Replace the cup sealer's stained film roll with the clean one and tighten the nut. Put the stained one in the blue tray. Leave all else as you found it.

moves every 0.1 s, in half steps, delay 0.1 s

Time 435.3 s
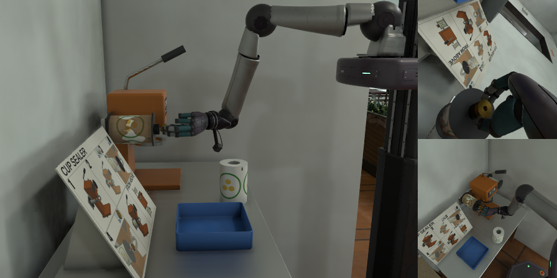C512 R467558551400500492508500400029t515524625i523567626m506569625r490540566l478539560e541473559

R501498499506500500500t502520494i499490497m500492497r500500497l501500497
R501498499538500503500t502524492i499488496m500490496
R501500499574500505500m500492497r500500497l501500497
R503500497602500507500t503524493i498487496m500490497r500500497
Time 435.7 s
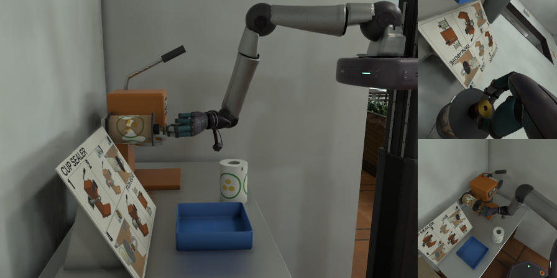C512 R467558551400500492508505400025t514526624i524566625m506566624r490540563l479539557e541472558

R504500498615500508500l501500498
R504500498621500508500t504524493r500500497l500500498
R503500500623500508500
R503500500623500508500t505524492m499492497r500501497l500500498
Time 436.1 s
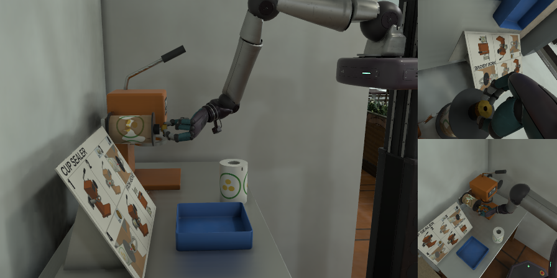C512 R467558550400499492506560420024t514525624i524565625m506565624r490540560l479539555e542461540

R503498500616500506500
R507498501585502505500t504523493i499490497m500494498l500501498
R511498502e521504435
R511498502t502523493i498489497r499501499
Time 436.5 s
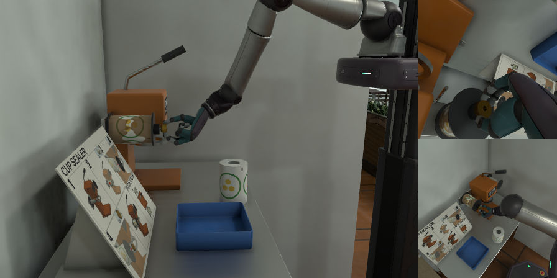C512 R467558550400500491502596472024t516525624i524565625m506564624r490541558l479539552e547459517

hold
Rt500515497i498492498m500497499r500501499l500501499
Rt500513497r500501499
R504498501500500500500t500512497
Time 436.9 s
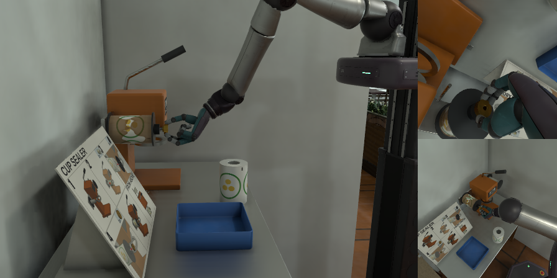C512 R468558550400500492501598480024t516526624i523566626m506565624r490542557l479540551e549459514

Ri499492498l500501500
R501498501t501512497
R504498501t501513497i499491498
R509498502t501515496i499490497m500495498
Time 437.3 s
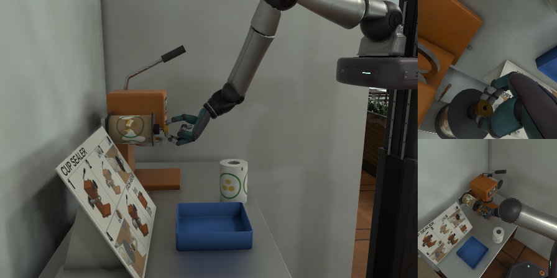C512 R468558550400500492502598480025t516526624i524566626m506566625r490543556l478542551e549458514

R517500502499500499500
R526500502497502494500
R534502504491504489500
R541504505485508481500
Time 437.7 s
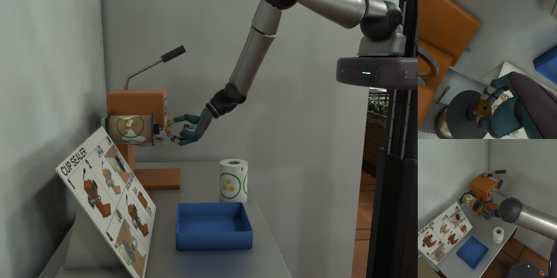C512 R471558551400501493503598479025t515526624i524566625m506566624r490543556l478542551e549458514

R543508510478512471500t501516496m500494498
R542510511469516463500
R536516511463520455500t501517495i498489497
R533522511458526451500
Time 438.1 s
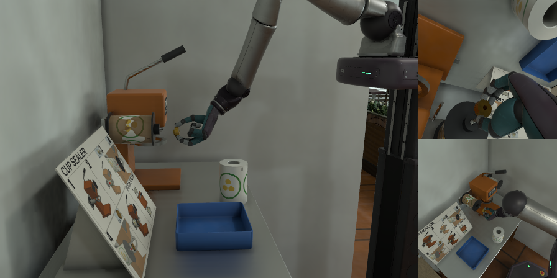C512 R478560552401517498517592465025t515526624i524566625m506566624r490543556l478542551e549451518

R529528510457530447500t502519494i498488496m499493497
R526532507457534447500t502521494i498487496m499491497
R524536509458536448500t502523493i498486496m500491496
R524540509458538448500t502519494i498488496m500492497
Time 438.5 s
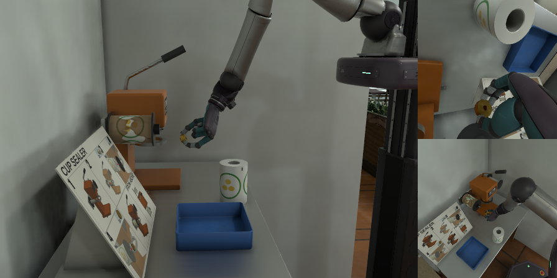C512 R483566553411546507533573441024t515527624i524566625m506565624r490543556l478542551e548444531

R523546508461540448500t502517495i498489497m500494498
R521550506462542446500t501514496i498490497m500495498
R519554503465542446500
R517560505467544445500t501515496
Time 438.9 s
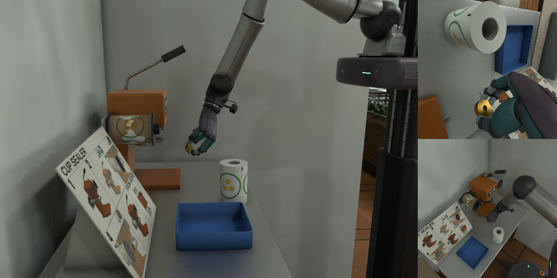C512 R486575555431571512535548420024t515526624i524566625m506565624r490543556l478542551e545447539

R516564504468544443500
R514566505471544443500t501516496
R513568504471542443500
R513572504474540443500
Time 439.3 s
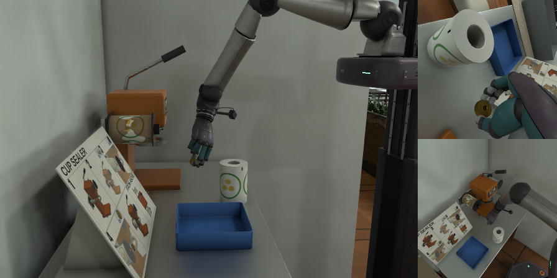C512 R490587555460591511525523406024t515526624i524566625m506565624r490543556l478542551e542460542

R513574504476536446500
R510576504481530453500
R509576502484524461500
R507572501489518474500
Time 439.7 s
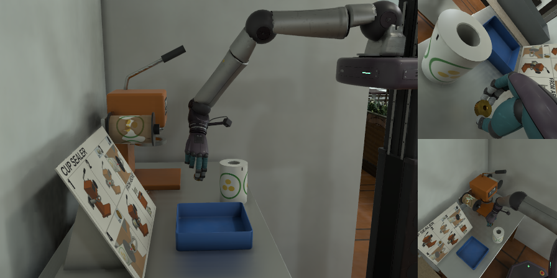C512 R492599556490599504510505401024t515526624i524566625m506565624r490543556l478542551e541479548

R507562498494510483500
R506548497495506493500
R504534496
R501520499
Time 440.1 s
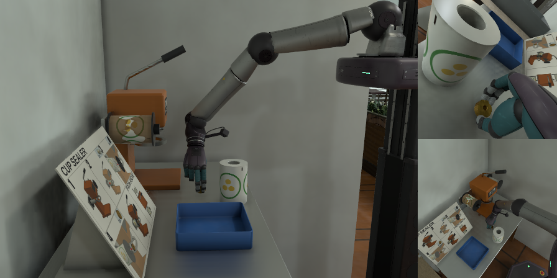C512 R493609555500600500504500400025t515526624i524566625m506565624r490543556l478542551e543495554

R501510499
hold
hold
hold
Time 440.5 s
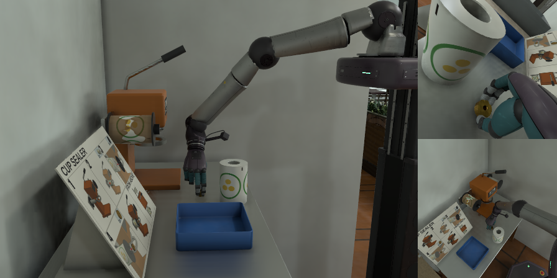C512 R493611555500600500504500400025t515526624i524566625m506565624r490543556l478542551e544498555

Rt501512497i499492498m500496498
R501496499t500504499i500497499m500499499
Rt500499500i500501500m500501500
R501494499t500497500i500503500m500503500
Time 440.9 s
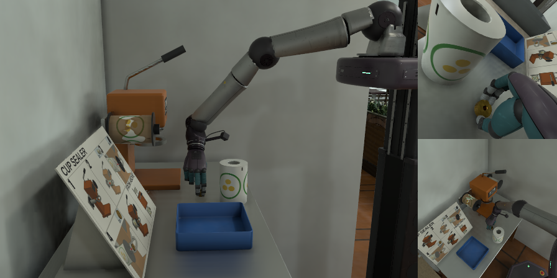C512 R493611555500600500504500400026t515525624i524566625m506566624r490543556l478542551e544498555

R503492500t500495500i500505500m500505500
R503486500t500487500i499514500m500514501r500500503l501498504
R503472500500500503500t500490500i500512500m500512501r500499504l500499503
R503456500500498508500r500498507l501498506
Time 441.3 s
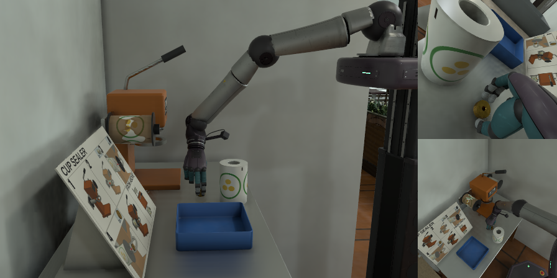C512 R493610555500600500504500400044t515517624i524576626m506575625r490542558l478541553e544497554

R500440500499496518500t500499500i500502500r500499504l500499503
R500430500500496530500r500501503l500500503
R499424499498494544500r500500502l500500502
R498422496497492557500r500500502
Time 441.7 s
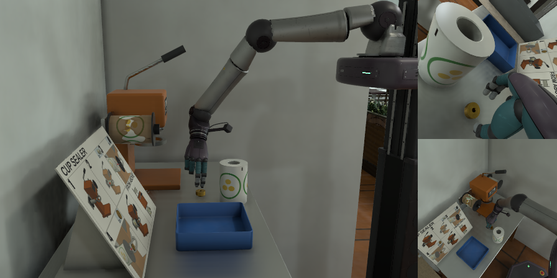C512 R492601555488599499506500400052t515513624i524581626m506580625r490542563l478540557e541485552

R497420497499488567500
R496420499499488572500r500499501l501500501
R493420499502486575500r500499501
R490420499503486576500
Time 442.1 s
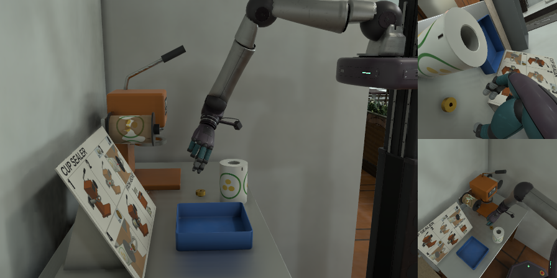C512 R490588554453588496511501401052t515513624i524581626m506580625r490541565l479539559e541466554

R486422495503486576500r500500501
R483424492505488578500
R476426491506490579500
R470428491508492578500
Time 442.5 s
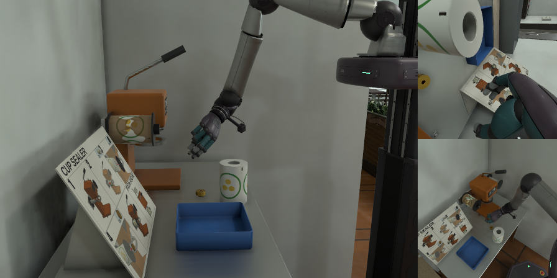C512 R486574553421561492516508402052t515513624i524581626m506580625r490540566l479539559e544456561

R460432490509494576500
R451442491509496573500
R443454491510498566500
R435464491508500556500
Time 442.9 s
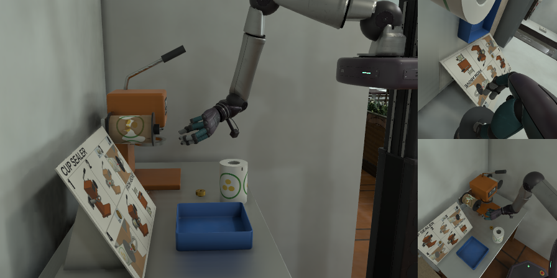C512 R479562552403524491514519403052t515513624i524581626m506580625r490540566l479539559e544457566

R432476492506502541500
R432484492503502527500e494540503
R439492493502502515500e496532502
R452498496
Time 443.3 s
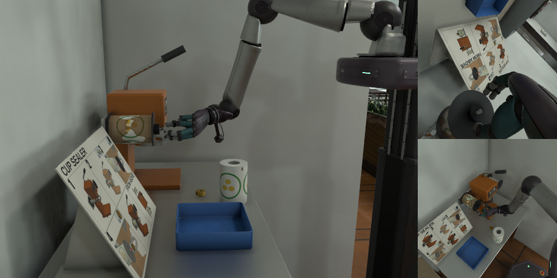C512 R467558550400502492508524403052t515513624i524581626m506580625r490540566l479539559e543463566

R466498499500500503500
R479498499
hold
R496498499
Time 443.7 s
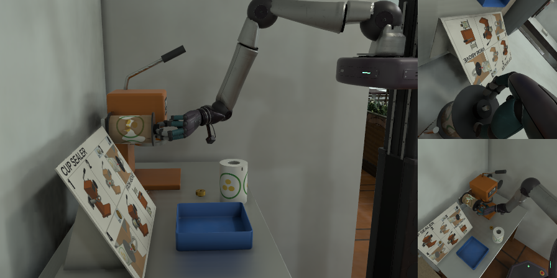C512 R461558550400500492508525403052t515513624i524581626m506580625r490540566l479539559e543466566

hold
hold
hold
Rt500512500i500488500m500488500
hold
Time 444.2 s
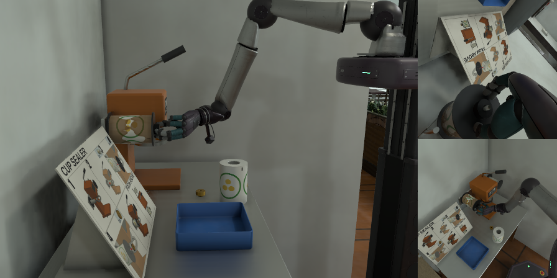C512 R461558550400500492508525403052t515514624i524580626m506580625r490540566l479539559e543467566

Rt500511500i500487500m500488500
Rt500499500m500495500
Rt501501499i500498499m500500499
Rt502515496i499493497m500495497r500500498l500500499
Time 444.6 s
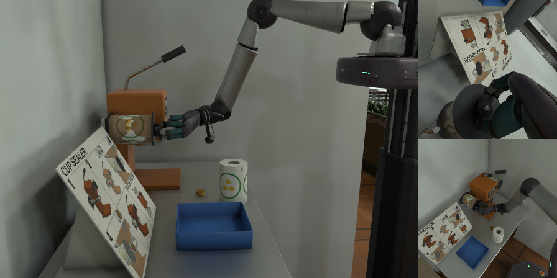C512 R461558550400500492508525403031t515522625i524567626m506567625r490540566l479539559e543467566

Rt503529491i498488496m500489495r500500497l500500497
Rt503534488i498485495m499486495
Ri498485495r500500497
Rt503532488i498483495m499485495r500500497l501501498
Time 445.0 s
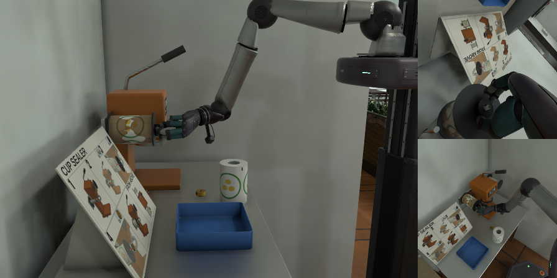C512 R461558550400500492508525403026t515525624i524567625m506566624r490540563l479540557e543467566

R506498500m500485494l501501498
R510498501r500500497l501501498
R521498503l500500498
R534498501t503531489i497485495r500501497l500500498
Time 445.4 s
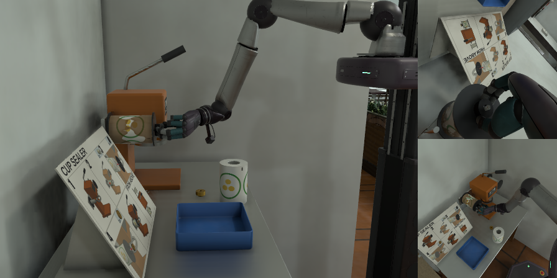C512 R461558550400500492508525403026t515525624i524566625m506566624r490540560l479541554e543467566

R548500504t502529490m500487495l500500498
R561500505498500496500t502528491i498486496r500501498
R568504508497502489500t502527491m500488495l500501499
R570506513496504478500t502526491i498487496r499501499l500501499
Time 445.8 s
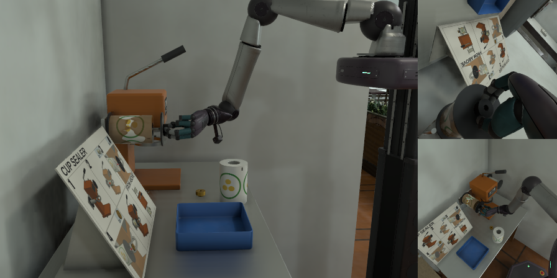C512 R469558551400501492508524403026t515525624i524566625m507566624r490541557l479541552e543464567

R566510520493506466500t502525492i498488496r499501499
R565516530491508451500t502523493i498489497m499489496
R564526543488510440500t502524493r500501499
R566534552487512431500
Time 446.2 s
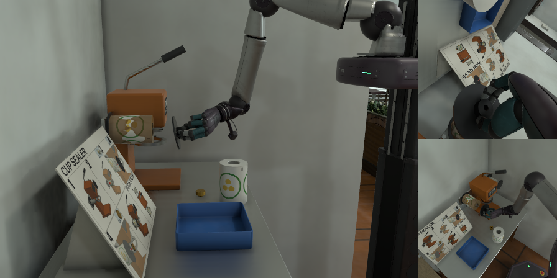C512 R480561554402521495509519402026t515525624i525566625m507566624r490542556l478542551e545458568

R566544561487514428500
R565550565487514426500
R562558571488514424500
R560564574491514424500
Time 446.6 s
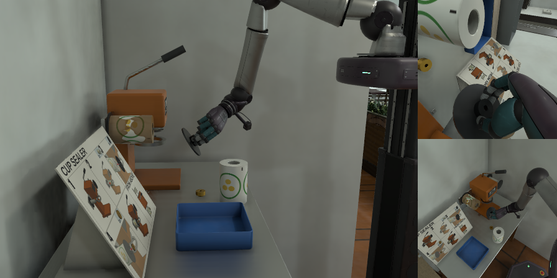C512 R491570564418558499508508401026t515525624i525566625m506566625r490543556l478542551e546452569

R558570575492516422500
R554574571492516422500
R550580567494514424500
R542584561495512425500
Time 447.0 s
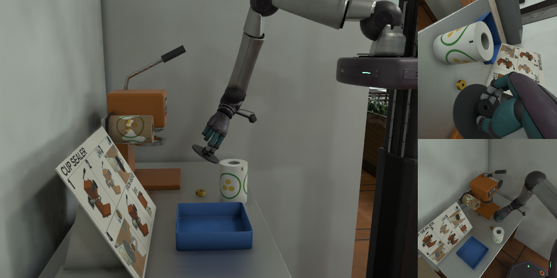C512 R501583576450587500502501400026t515525624i525566625m506566625r490543556l478542551e545457569

R533586552497510429500
R526588543497508438500
R521586530498506449500
R516580518498506463500
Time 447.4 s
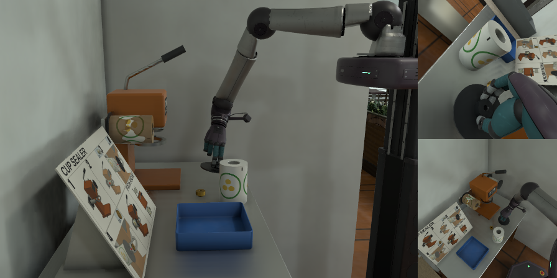C512 R507598585486599500497500400026t515525624i525566625m506566625r490543556l478542551e543475569

R512568508499504477500
R507554504t503524492i497488496m499488495
R504538501
R504524501
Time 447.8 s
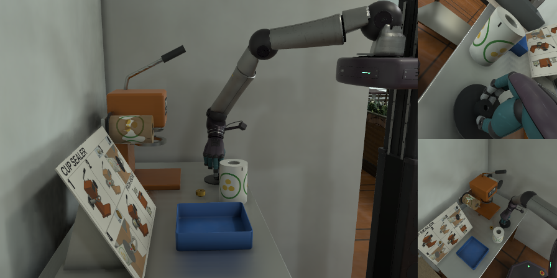C512 R509609587500600499495499400026t515525624i524566625m506566624r490543556l478542551e545491571

Rt503528491i498486496m500487495
R501504501t504530489i498485495m500485494
Rt503531489i498484495
Rt503530489
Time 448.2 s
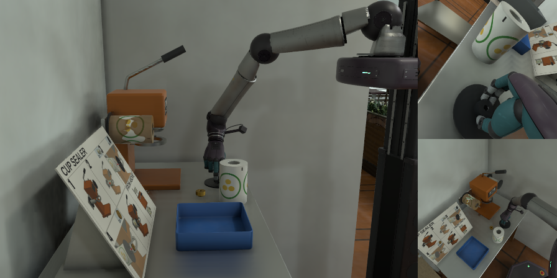C512 R509611587500600500495500400026t515525624i523566625m506566624r490543556l478542551e546494572

Ri498485495m500486494
Rt502529490
Rt502521494i499489497m500490496
Rt500507498i500496499m500496499
R503496500t500499500i500501500m500501500
Rt500497500i499503500m500503500
Rt500496500i499505500m500505500
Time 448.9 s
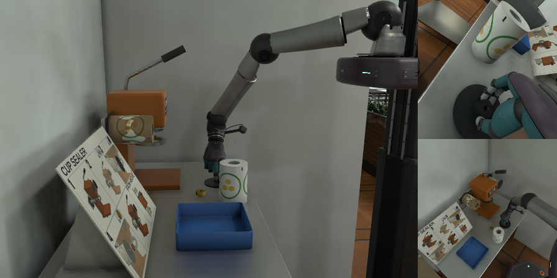C512 R509611587500600500495500400029t515523624i524567625m506567625r490543556l478542551e546494572

R501492499t500486500i500516500m500516500r500500503l500499501
R501484499t500488500i500514500m500514501r500499504l500498505
R501472499503498503500t500492500i500509500m500509500r500498507l500499504
R501458499505496507500i500502500r500499504l500499503
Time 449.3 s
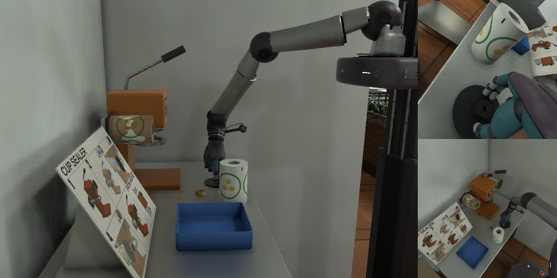C512 R509610587500600500495500400055t515511624i523582625m506582625r490542559l478540554e546493572

R501442496508492515500r500501503l500500502
R500426489510486525500r500500502
R496418483517478537500t500501500r500500502l501500502
R495416476522472547500e493368464
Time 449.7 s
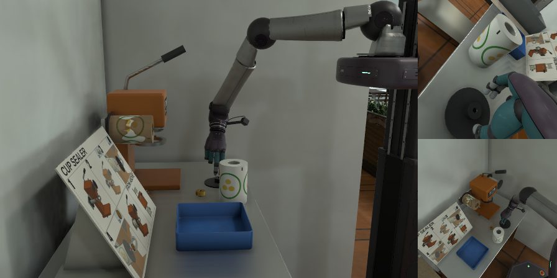C512 R508601587490599504500504400057t515511624i523582625m506582625r490541564l478540557e543483568

R493420469526468554500r500500502l500500502
R489422462528464558500r500499501l500500502
R483426457529462560500r500499501
R477428451529462560500
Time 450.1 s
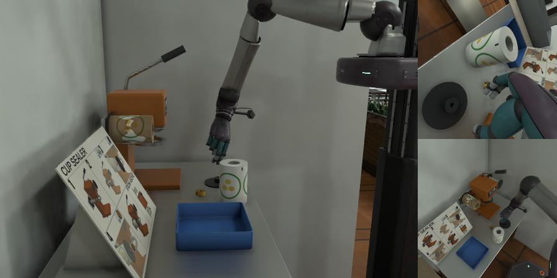C512 R505587582459590513514520403056t515511624i523582625m506582625r490541565l478540559e543462563

R474430446532460560500
R472432445534460558500
R468434440536460558500
R462438438536462558500
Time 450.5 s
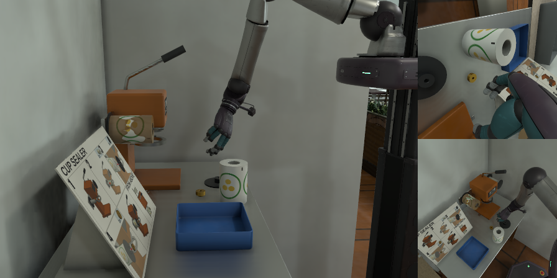C512 R499575573429569514524543413056t515511624i523582625m506582625r490540566l478540559e546447559

R458444439538462559500e505476447
R451450441539462558500
R445456444539464558500
R438464446539466558500
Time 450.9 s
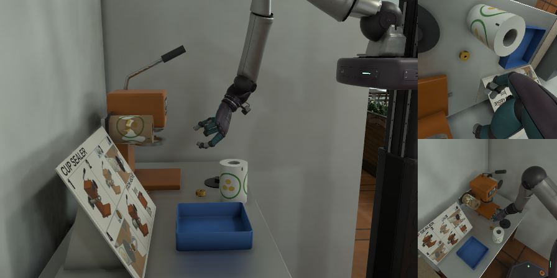C512 R491566563408539508523567429056t515511624i523582625m506582625r490540566l478540559e547442552

R431470451538470554500
R426476456533474550500
R431482466527480538500
R438488476520486529500
